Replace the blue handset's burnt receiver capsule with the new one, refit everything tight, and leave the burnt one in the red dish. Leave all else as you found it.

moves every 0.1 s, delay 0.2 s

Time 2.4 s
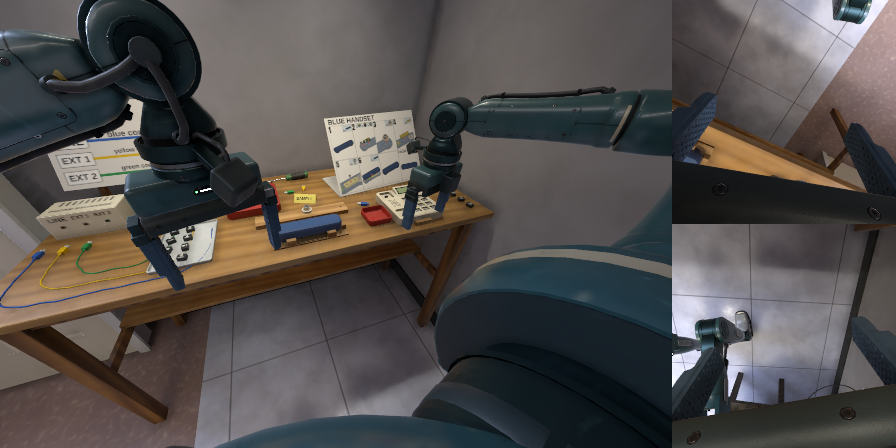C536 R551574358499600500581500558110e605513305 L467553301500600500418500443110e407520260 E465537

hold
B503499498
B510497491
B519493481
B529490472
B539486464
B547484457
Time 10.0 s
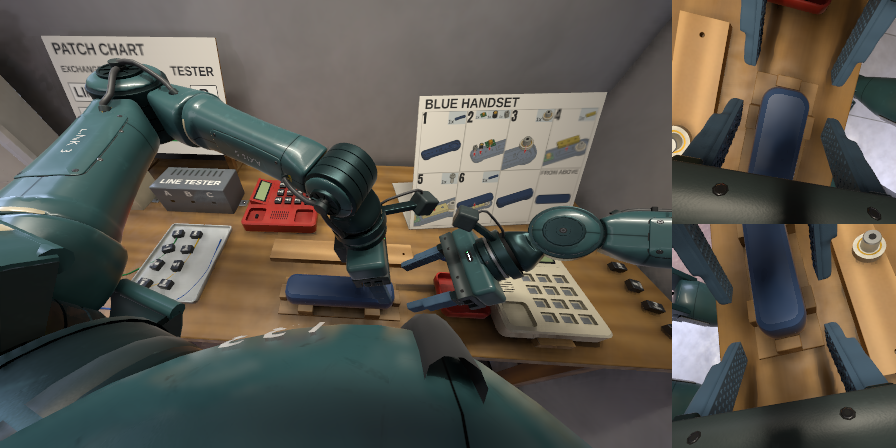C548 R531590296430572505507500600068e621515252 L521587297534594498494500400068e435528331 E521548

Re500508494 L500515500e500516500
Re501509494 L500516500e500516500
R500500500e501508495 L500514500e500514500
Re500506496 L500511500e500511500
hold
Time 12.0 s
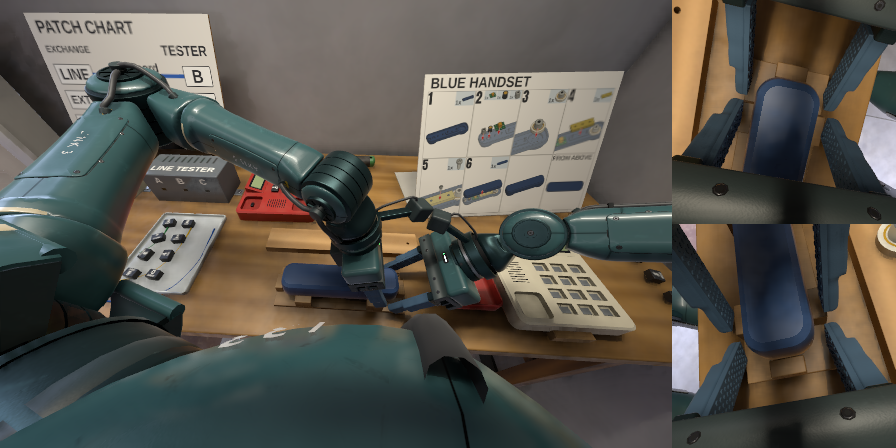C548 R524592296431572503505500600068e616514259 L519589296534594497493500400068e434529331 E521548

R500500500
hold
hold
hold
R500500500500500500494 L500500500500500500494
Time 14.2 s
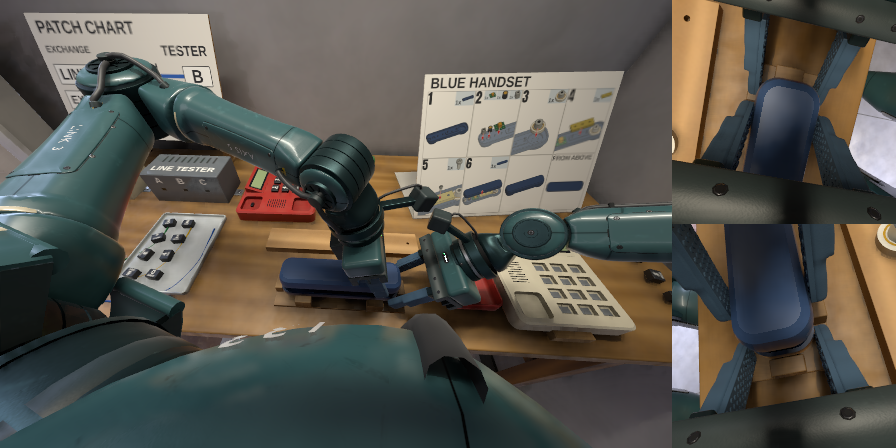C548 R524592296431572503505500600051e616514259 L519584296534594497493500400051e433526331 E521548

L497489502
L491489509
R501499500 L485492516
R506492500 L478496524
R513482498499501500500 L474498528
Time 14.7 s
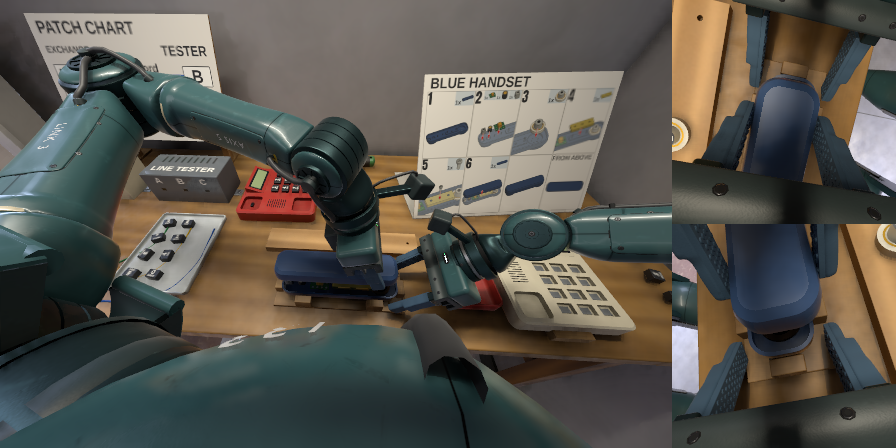C548 R524592296431572504505499600066e616514259 L516580300534594497493500400051e427525329 E521548

R524475492499504498500e513482468 L471500530
R534471485500507497500e515477453 L470500531
R542470478500509495500 L470501531500500501500
R546472473499511494500 L472502530
R548472471498513494500 L476508526
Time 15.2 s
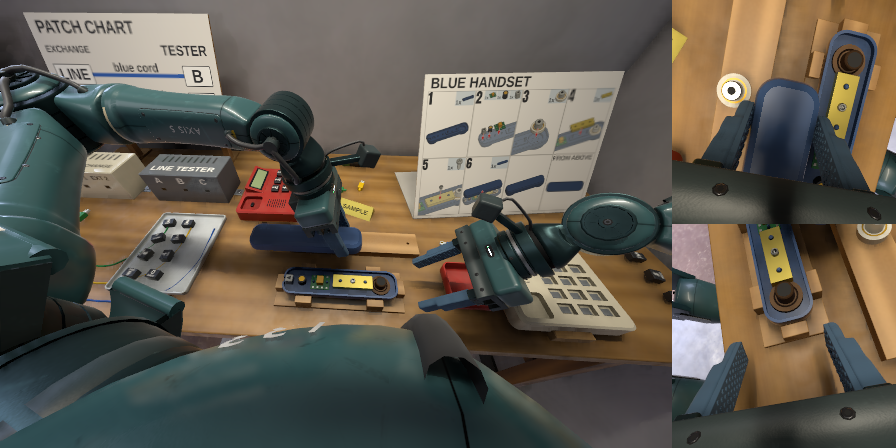C548 R539579291434575510514499599066e623505239 L501580315534594497492500400051e407529320 E521548

R548472470498513494500 L481514520
R547473471497512494500 L490518510
R545475472497512495500 L497517504e497503498
R533485479500507502500 L500514500
R518496487503500510500 L501509500
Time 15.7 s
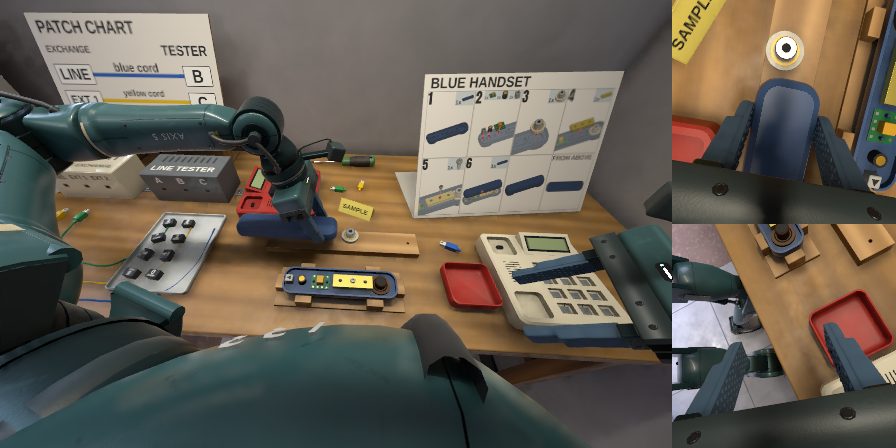C548 R563564276446581521536499593066e629517198 L493587324534594497492499400051e400532315 E521548

R510503493505497515500 L501507500
R502508497506495518500 L500507500
R495513500506492521500 L500507500500500500515
R493512502505492518500e490528496 L499505500
R495508502504495512500
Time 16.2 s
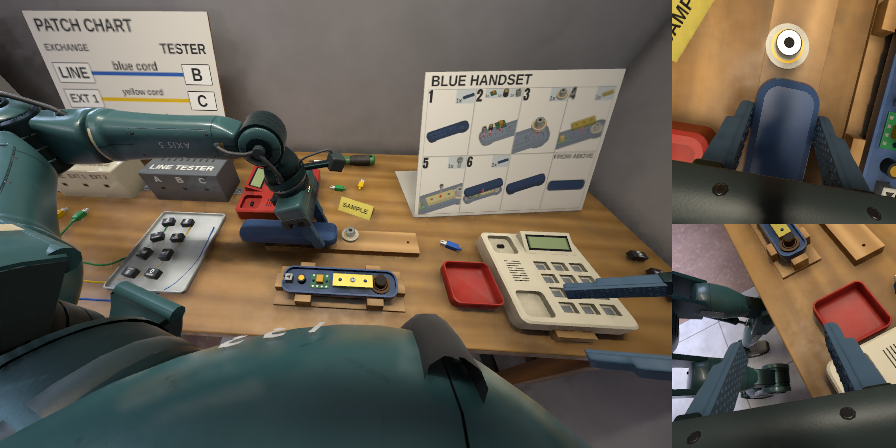C548 R568565272424561524530500595066e627557190 L493590324534594497492500400056e400533316 E521548

R498504501502498506500 L500500500
hold
hold
hold
L500489500
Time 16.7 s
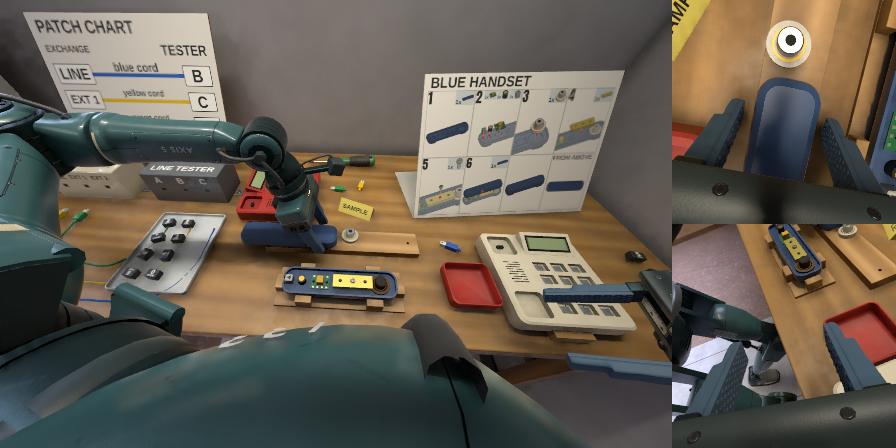C548 R566568273417550522526500597066e625562189 L493592324533594497493500400066e400534316 E521548

L501477500501500501484
L506466504503500504500
R498499501500500500486 L512461511506500507500
R493495508500502499500 L518467528508499510500
R487491515499504498500 L520478543509499511500
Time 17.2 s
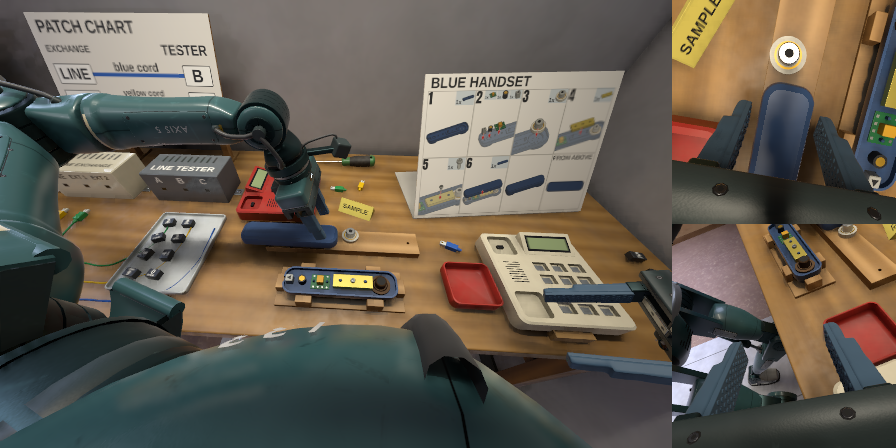C548 R566568273417551522526500597065e625562190 L496579326529596502492504400050e405528319 E521548

R484489518499506497500 L515489543506500509500
R483489518499506497500 L508495535504500505500e520492508
R483488518499506498500e505507526 L505497530503499502500e513494505
R483488519500507498500e500522533 L505497530502499502500
R478486524499508497500e496534552 L506498536502500503500
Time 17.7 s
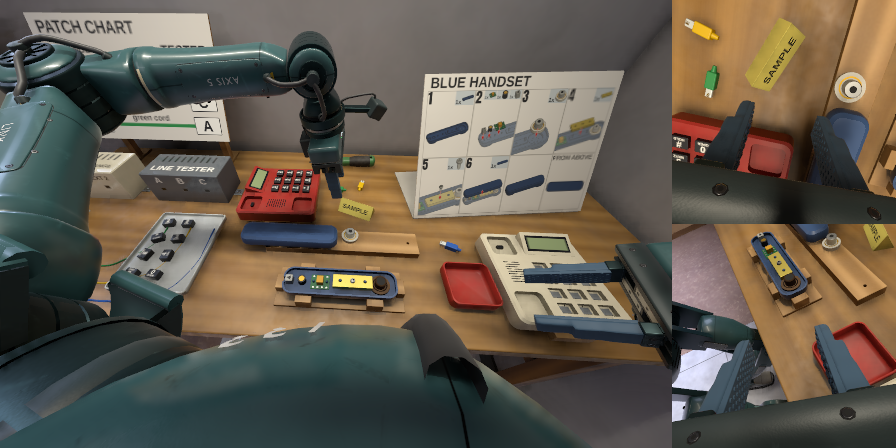C548 R558563281421555529535500594052e630555199 L502572346516598512492513401050e420522326 E521548

R471481530498510495500e490535574 L508497544503500503500
R465476536498512495500e486519587 L509497551503499503500
R462474540497514495500e483496590 L509496556503499503500
R461473542496514494500 L509498559504500504500
R460472543496515494500 L510502560504500504500
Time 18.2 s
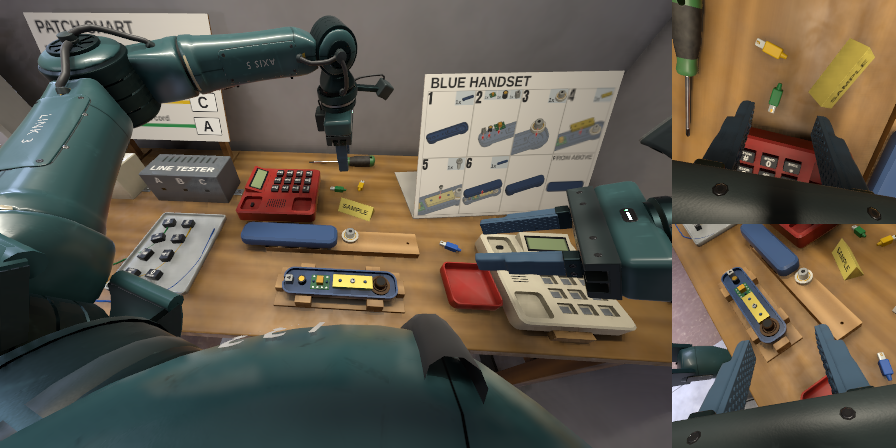C548 R543552297433562541552500586052e624565237 L507570370510598515492516402050e433521330 E521548

R462474540496514495500 L510510555504499503500
R467478534497512496500 L509520543503499502500
R475483527498510497500 L507526529
R484488518498507498500 L505523517
R491493510499504499500 L503515509
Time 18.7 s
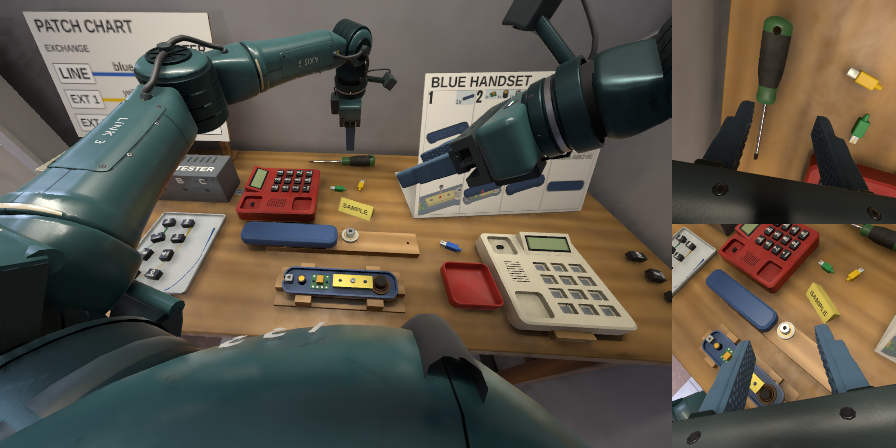C548 R524540316449570550570500572052e608548271 L511577394505598519492520402050e454526332 E521548

R497497504 L501507503
hold
hold
R500500500
L500504502500500500492
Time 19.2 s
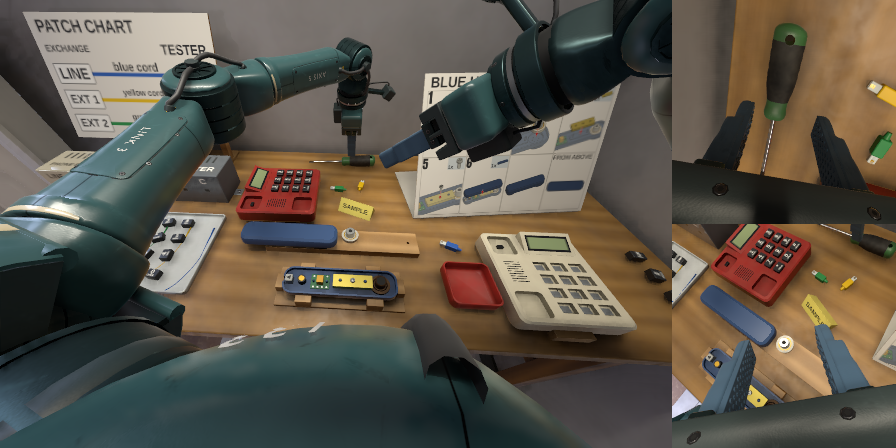C548 R522538319452571551572500569052e605545274 L512581397505598520492521402050e456528332 E521548

L500513506
L500523509
L500527509501500500500
L500525507
L501521505
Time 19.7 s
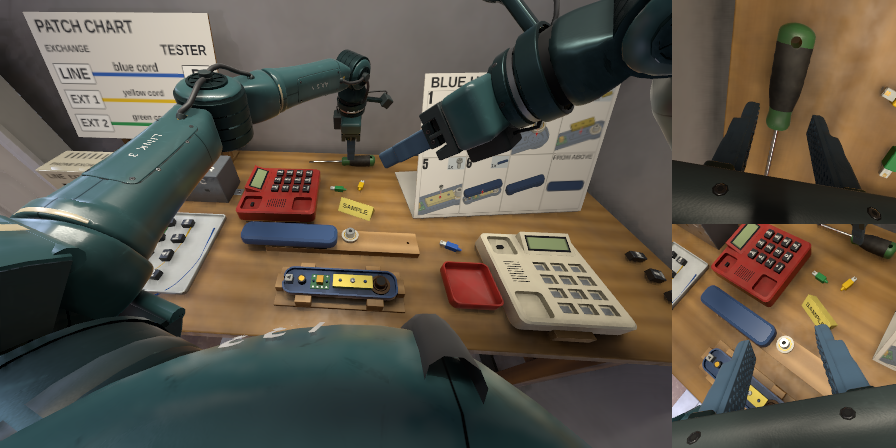C548 R522538319452571551572500569052e605545274 L512589400505598520492521403042e459533332 E521548

L501516504
L500508502
hold
hold
L500500500500500500482
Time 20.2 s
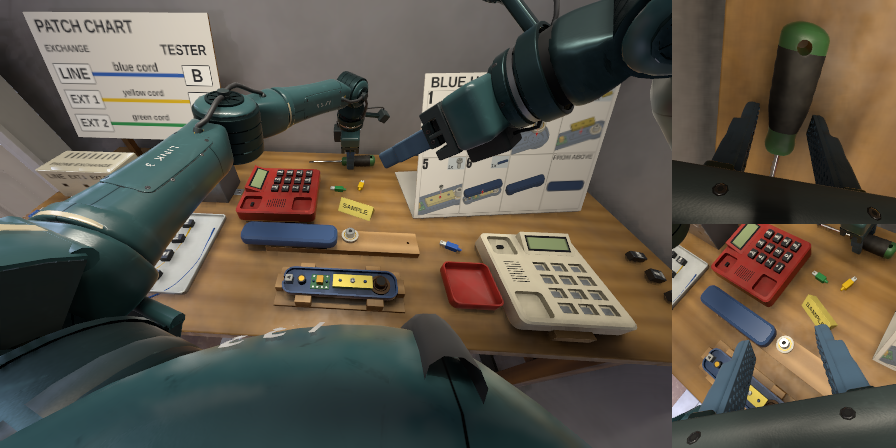C548 R522538319452571551572500569052e605545274 L512596401505598521492521403042e462536332 E521548

hold
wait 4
L500500500500500500494
hold
hold
L499489497
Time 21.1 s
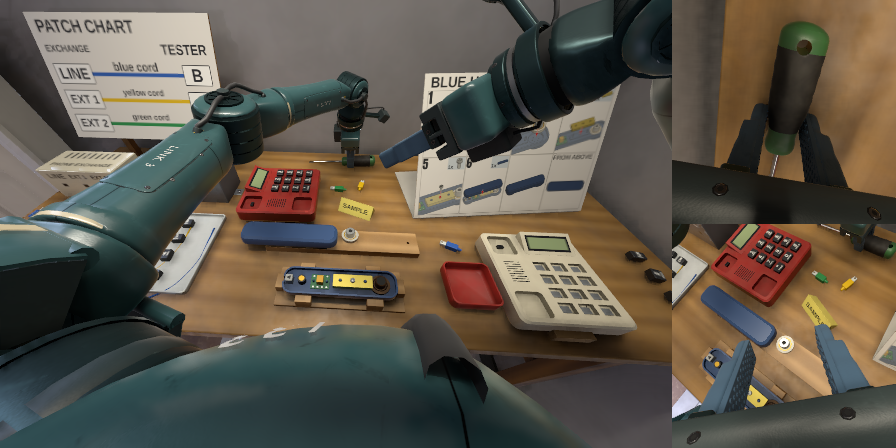C548 R522538319451571551572500569052e605545274 L512596401505598521492521403028e462536332 E521548

L498477493
L496462489
L496453483500501499500
L497450472498506496500
L498453460496511492500
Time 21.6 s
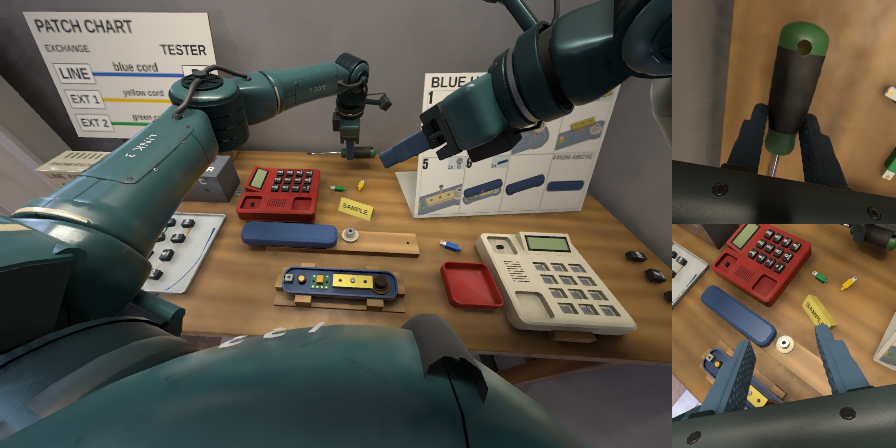C548 R522538319451571551572500569052e605545274 L511582397506597521492522403028e454528332 E521548

L500464448493517487500
L503475439489522484500e453498494
L505482434486525482500
L505484431485526482500
L504486429483527483500
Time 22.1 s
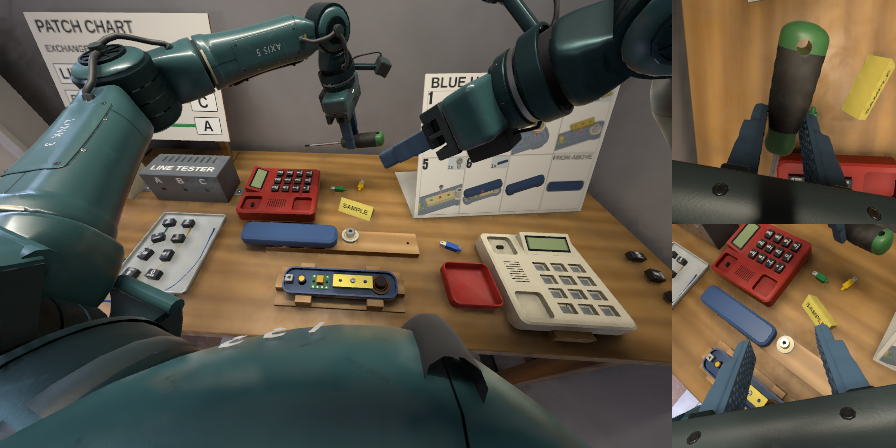C548 R522538319451571551572500569052e605545274 L512565369532595502465514407028e430525330 E521548

L503486430482526484500
L502487438482523487500
L501489448484519490500
L501492462488513493500
L500495476492508495500e497503499
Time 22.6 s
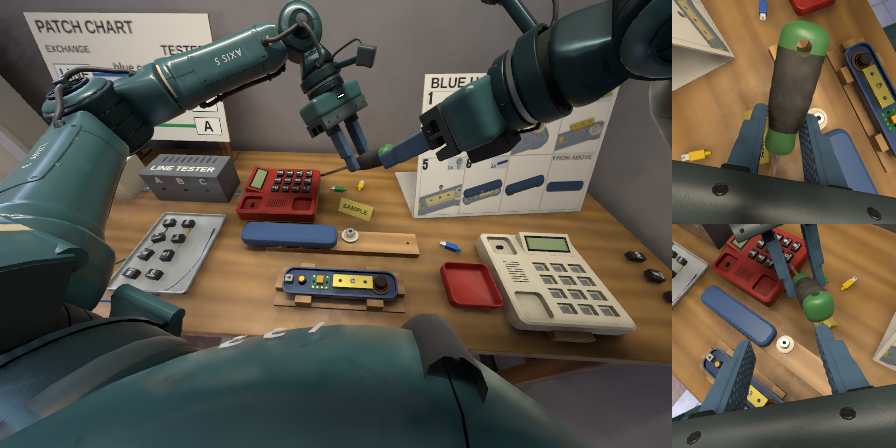C548 R522538319451571551572500569052e605546274 L513558336547578459432502427028e421533327 E521548

L500497488496505497500
hold
hold
hold
R496509505500499500500
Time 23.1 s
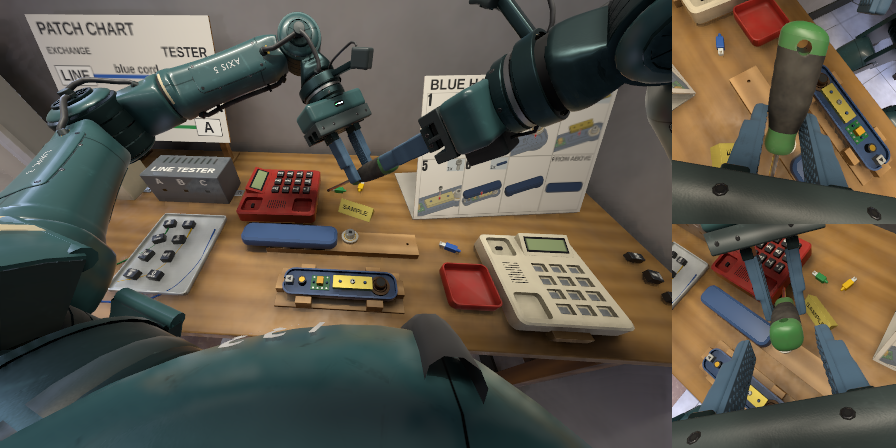C548 R522539319451571551572500569052e605546274 L513557329547573450426500432028e420534327 E521548

R491518511
R488523514499498501500
R487521513
R489518512
R490514509
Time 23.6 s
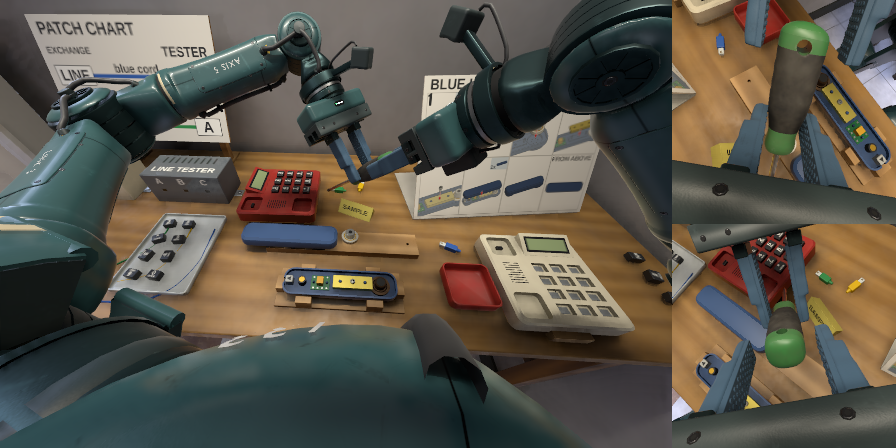C548 R518547324450571549571501571052e603551275 L513557329547573450426500432028e420534327 E521548

R494508505
hold
hold
R500499500500500500460
R500499500500500500460
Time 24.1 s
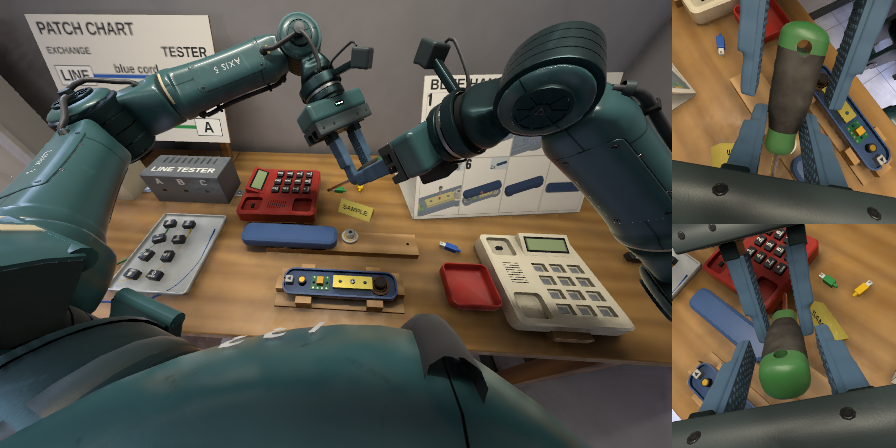C548 R515551327450571549571501571052e601553276 L513557329547573450426501432028e420534327 E521548

R500500500500500500460
R500500500500500500463
hold
hold
hold
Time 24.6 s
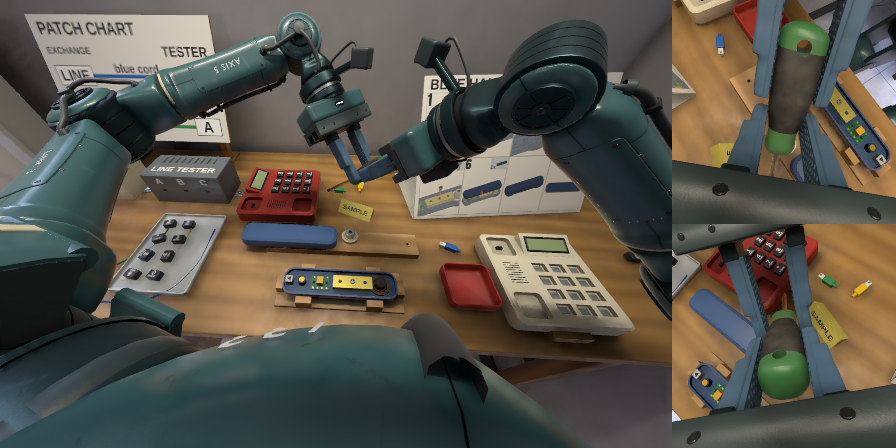C548 R515551327450571549571501571032e601553276 L513557329546573450426500433028e420534327 E521548

hold
hold
hold
R499500499
hold
hold
L501500501500499500522
hold
L500500500
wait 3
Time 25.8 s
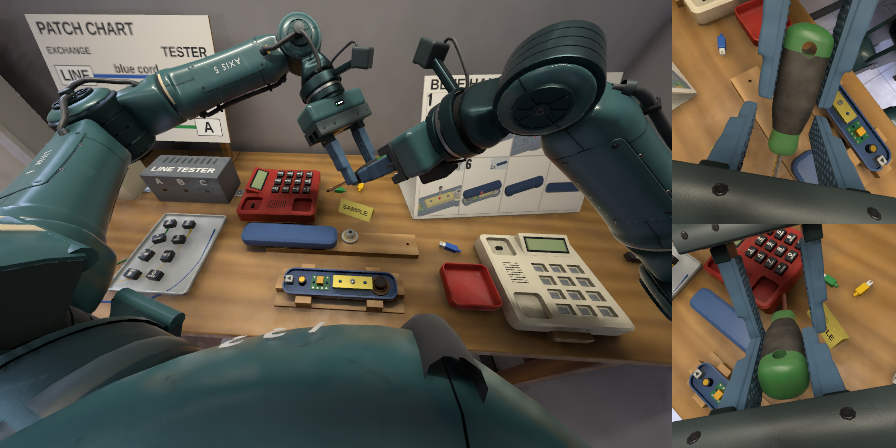C548 R515551327450571549571501571032e600553276 L513557329547573450427500432050e420534327 E521548

L498497502
L494490507
L485485510501499502500
L473485511504496504500
R500498498500503499500 L464496505507492508500
R500497497498508498500 L458514495511487512500
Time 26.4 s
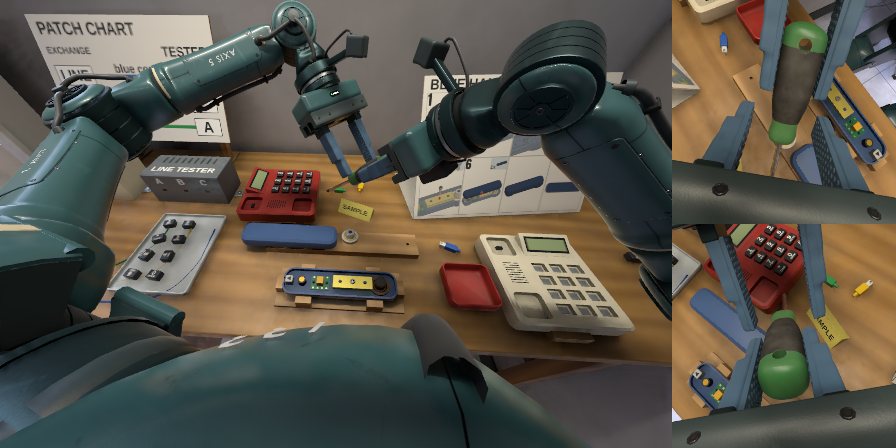C548 R515551327450571549571501571032e600553276 L508553332546574451428500431050e417532326 E521548

R500494494496516496500 L457528486513485516500
R500493491493523495500 L457532483512484517500
R499490488491528494500 L461529484510486516500
R499489486489532495500 L467525486508488514500
R499488485488534496500e479439510 L475518489506491511500
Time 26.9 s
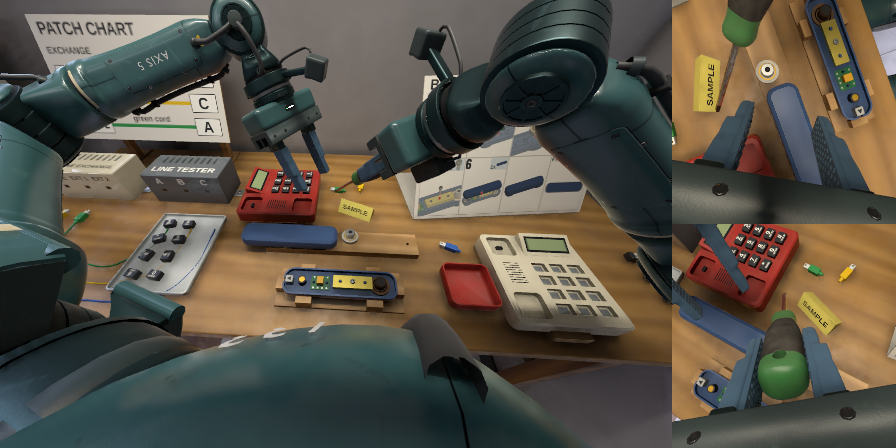C548 R515548324468578554587501550032e593543283 L487563328534591478447500415050e398531314 E521548

R499489484487535497500e483429502 L484512493503494507500
R500488483487536499500e481434496 L491506496501497504500
R498489482487536501500e479446493
R497490482488535503500e481451489 Le499497499
R495492481488535505500e484456486
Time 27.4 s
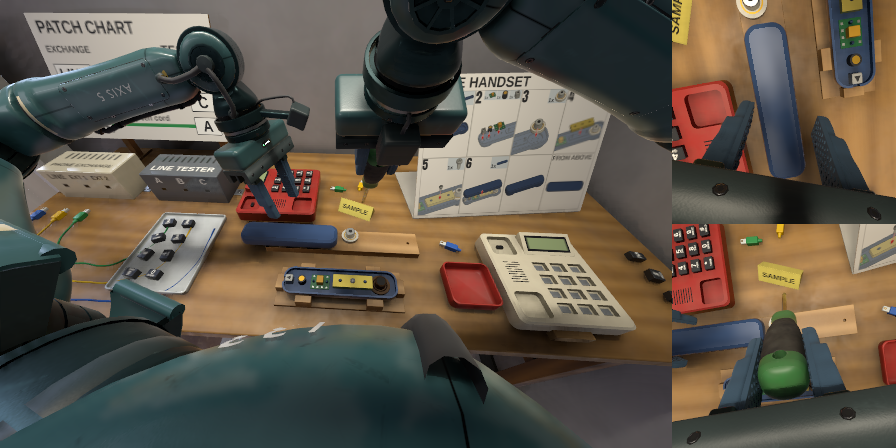C548 R514542315505590542599500489032e582512284 L477569323523597489457500410050e394531310 E521548

R495494481489535506500e487460483
R494495481490535507500e489465483
R493494482491535509500e494478488
R492494482492535510500e499490493
R492496484493533510500e504497496
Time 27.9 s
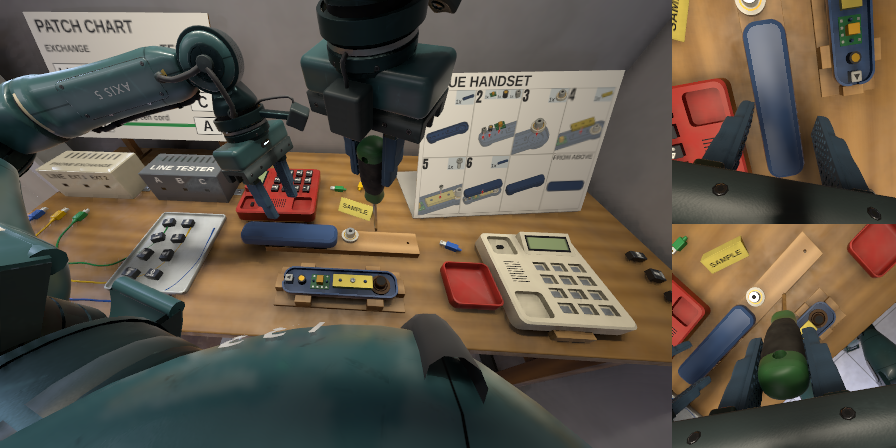C548 R512539306515597518577500436032e576494277 L477569323522597489457499410050e394530309 E521548

R493498486495529510500e507498496
R494502489496522508500e508499497
R496510493498515505500
R498514496499509503500
R499515498
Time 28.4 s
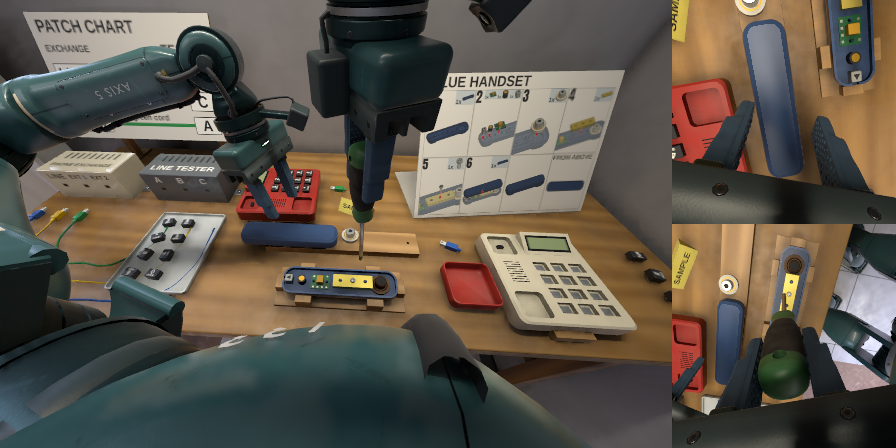C548 R507538298502600500530500405032e578492275 L477569324522597489457499410050e394530309 E521548

R500511499
R500506500
hold
hold
hold
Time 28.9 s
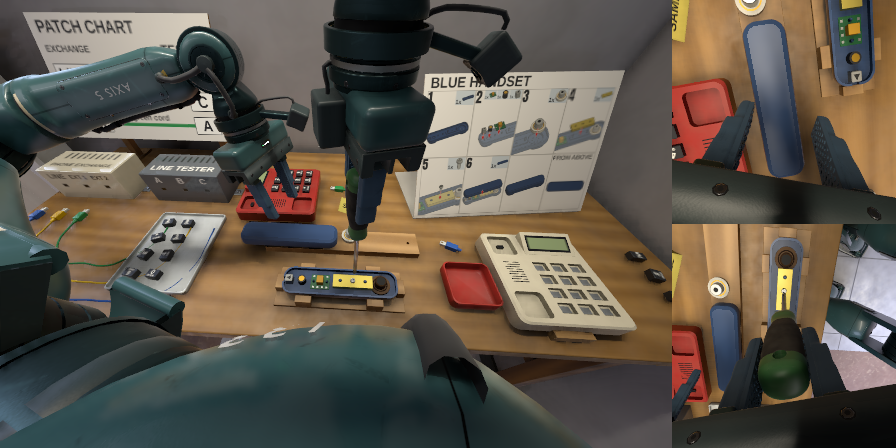C548 R507544297500600500524500403032e579493276 L477569323522597489457499410050e394530309 E521548

hold
R500506500500500501500
R501513499500500503500
R501512499
R501507500
R499507500
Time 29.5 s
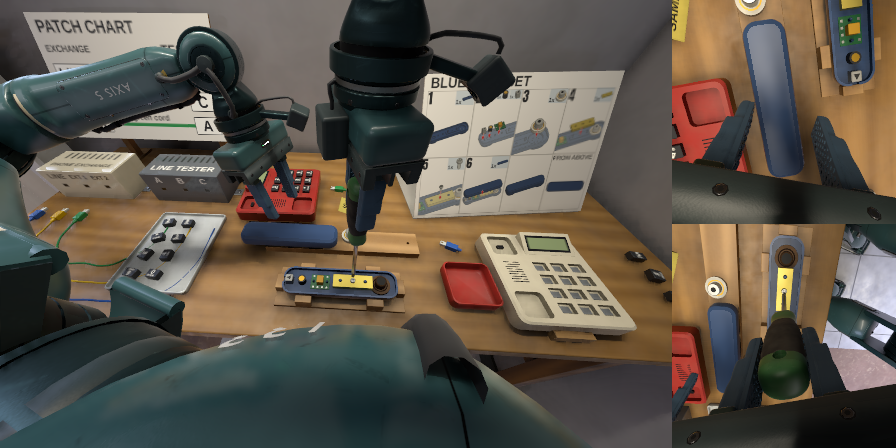C548 R507547297497600500524501403032e581496276 L477569323522597489457499410050e394530309 E521548

R500508500500498500500
R500506500500488500500
R500504500500477500500
R500504501499471500500
R500504501499472500500
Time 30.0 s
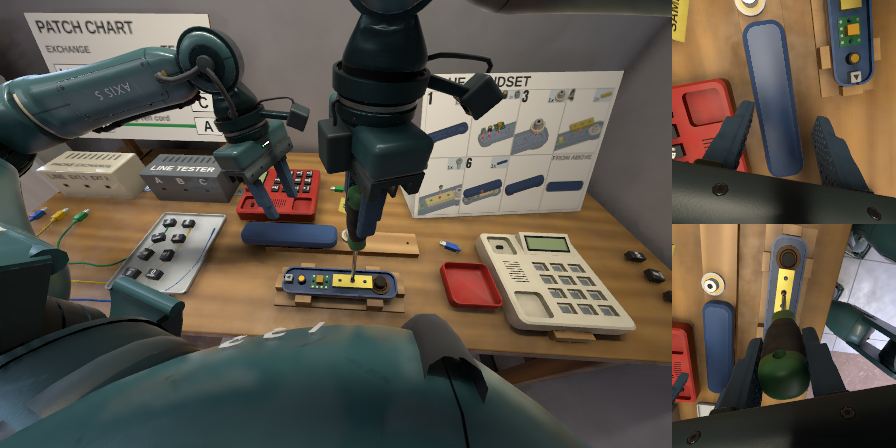C548 R507549297497600500540501408032e581498278 L477569324522597489457499410050e394530310 E521548

R500504500500482500500
hold
R500504500500498500500
hold
hold
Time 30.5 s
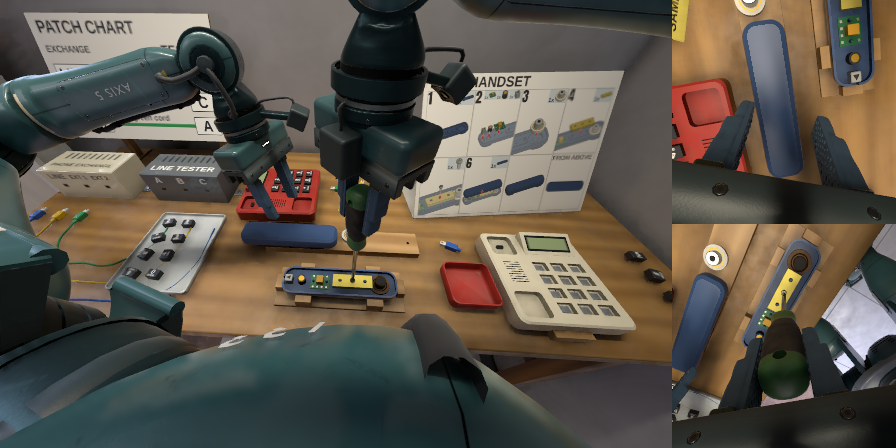C548 R507549297498600499563500422032e581501280 L477569324522597489457499410050e394530310 E521548

R500504500500488500500
R499504500500477500500
R499504500500472500500
R499504500500471500500
R500504500500471501500e500508504
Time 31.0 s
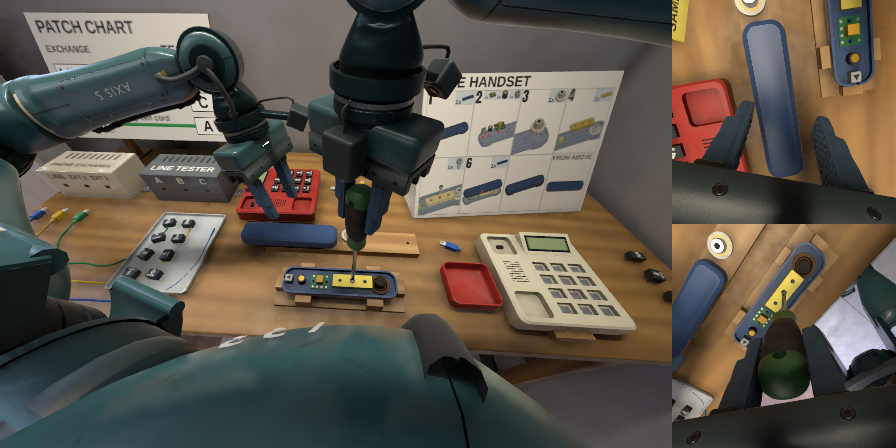C548 R507549297499600498581500441032e581503281 L477569324522597489457499410050e394530310 E521548

R500504500499471501500
R499504500499471500500
R499504500500470500500
R500504500500470501500
R500503500500471501500 L500500500
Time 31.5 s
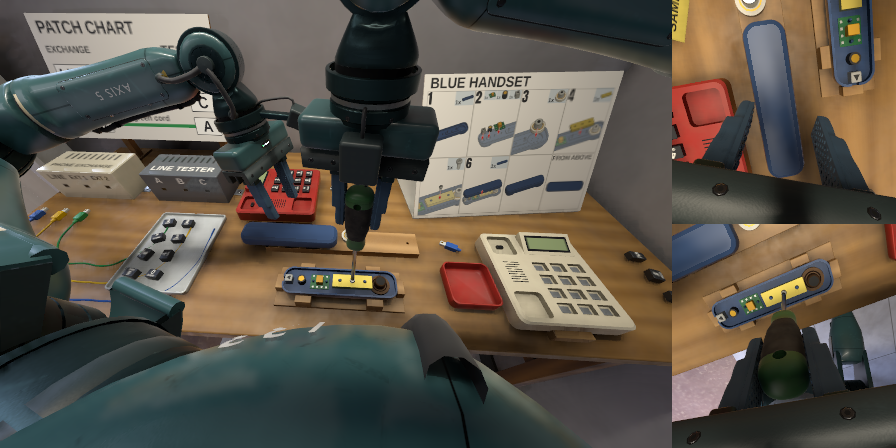C548 R507549297500600498600500490032e580507283 L477569324522597489457499410050e394530310 E521548

R499503500499471500500
R499503500500473500500
R499503500500482501500
hold
hold
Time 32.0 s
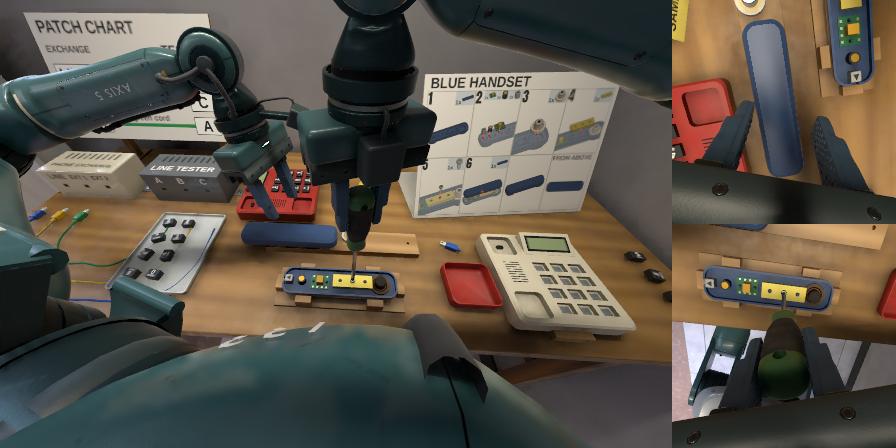C548 R507549297501600498594500535032e579511285 L477569323522597489457499410050e394530309 E521548

hold
R500503501500475501500e502494497
R501502501499450501500e502491496
R501502501499439501500e501496498
R500502501500438500500e500498499
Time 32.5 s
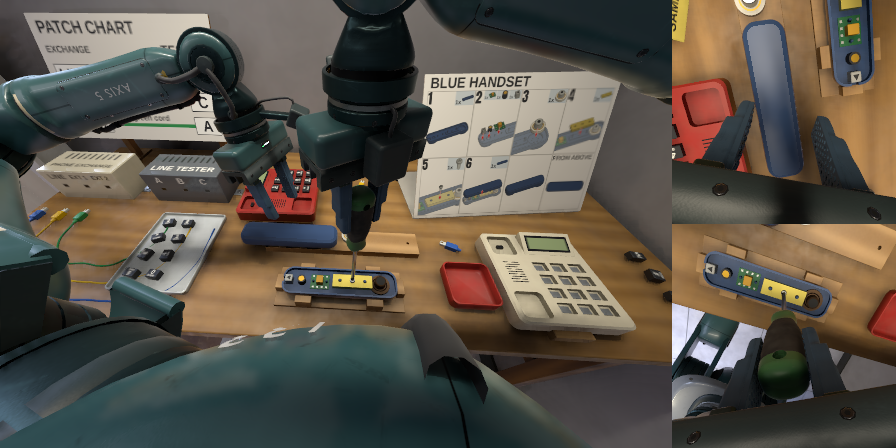C548 R508549297502600498576500565032e579509284 L477569323522597489457499410050e394530309 E521548

R500502500500438500500e500500500
R500502500500438500500e501499499
R500502501500440501500e501500500
R499502501500447500500
R499502500500466500500
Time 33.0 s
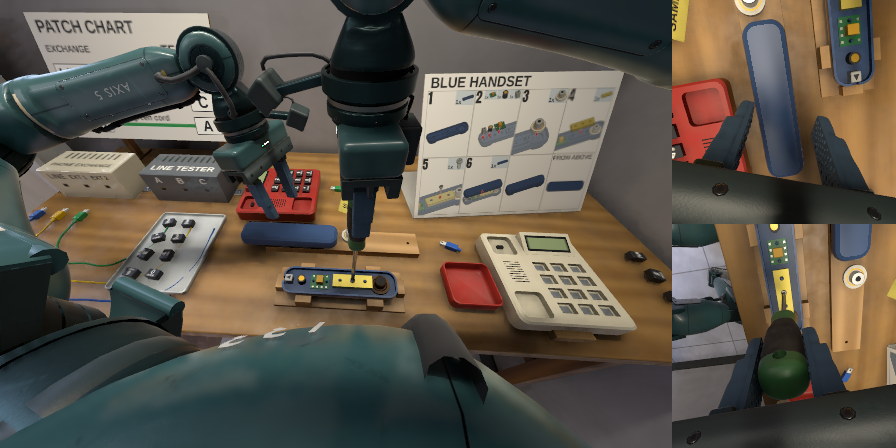C548 R508549297503600500476501597032e579508284 L477569323522597489457499410050e394530309 E521548

hold
hold
hold
R500502500500475501500e504495496
R501502500500450501500e504500498
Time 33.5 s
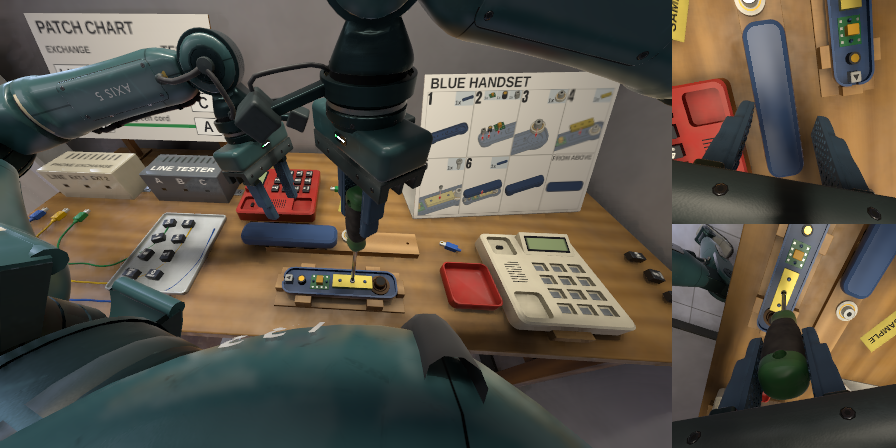C548 R508549297503600501448501586032e578510284 L477569323522597489457499410050e394530309 E521548

R500502500500439501500e504501499
R500502501500438500500e503502500
R500502500500438500500e502507502
R500502500500438500500e503505501
R500502500499437500500e502507502
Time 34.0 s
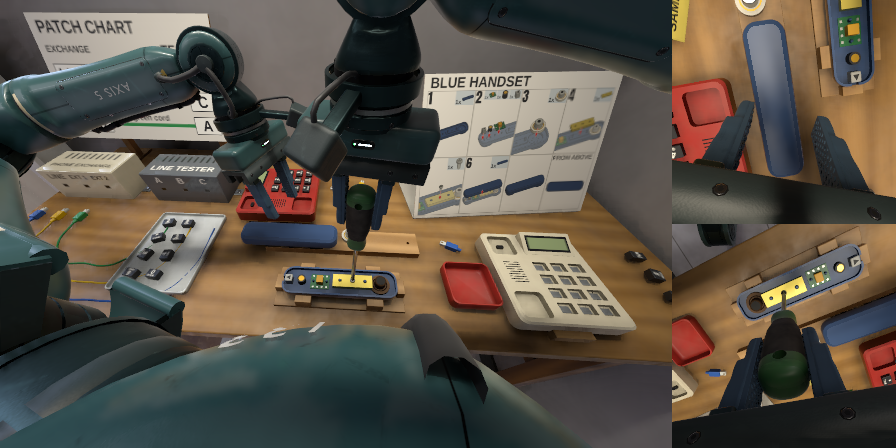C548 R508549297500600503400500502032e580510284 L477569323522597489457499410050e394530309 E521548

R500502500499442500500
R500502500500462500500e501509503
R500501500500485500500
R500498500
R500494500499503500500e498502501
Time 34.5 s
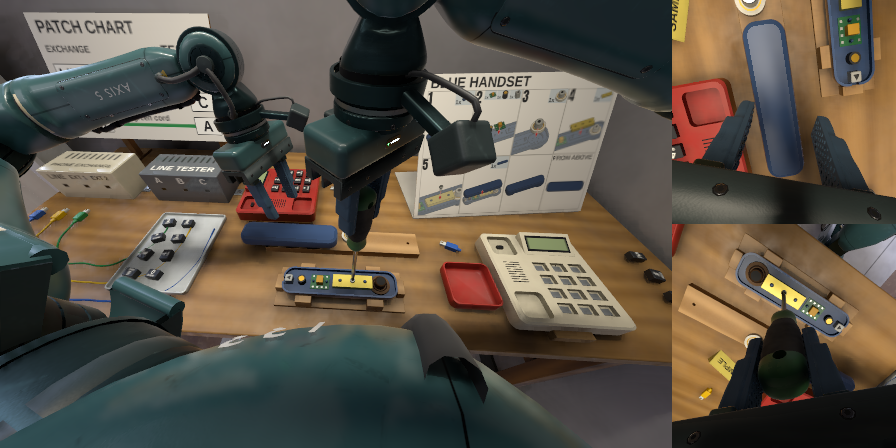C548 R508549297499600502428501431032e580513285 L477569323522597489457499410050e394530309 E521548

R500493500500524500500
R500497500500547500500
R500500500500559500500
R501500500500562500500e501482493
R501500501501561500500
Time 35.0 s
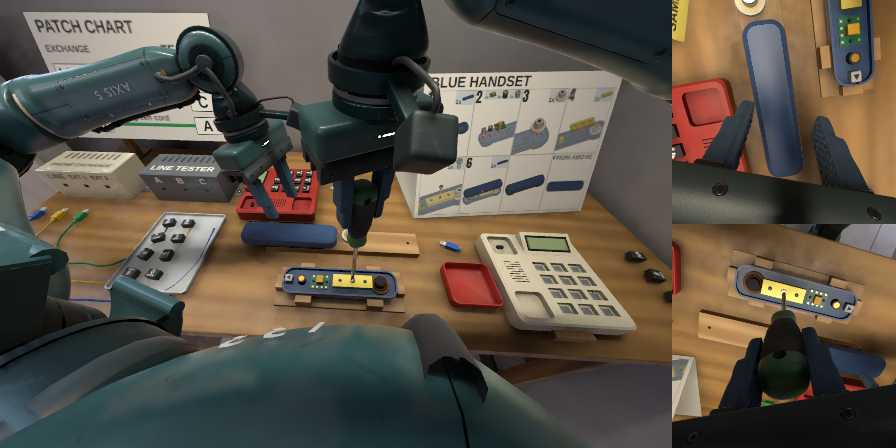C548 R508548297500600502402500480032e580510284 L477569323522597489457499410050e394530309 E521548

R500499500501561500500e499480491
R500500500500561500500
R500499500500561500500e498481490
R501500500500562500500
R501500500500562500500e497480489
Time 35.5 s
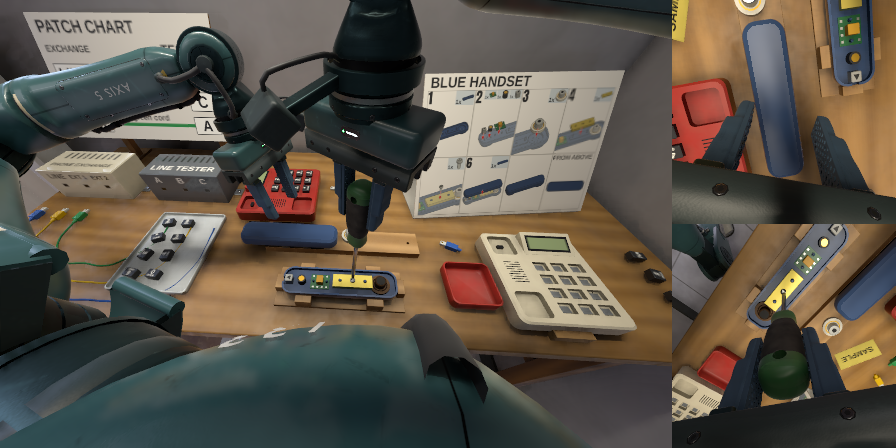C548 R508548297502600501439500579032e579500279 L477569323522597489457499410050e394530309 E521548

R500500500500561500500
R500499500500561500500e496480488
R499500500500561500500
R500500500500562500500e495480486
R500500499500561500500
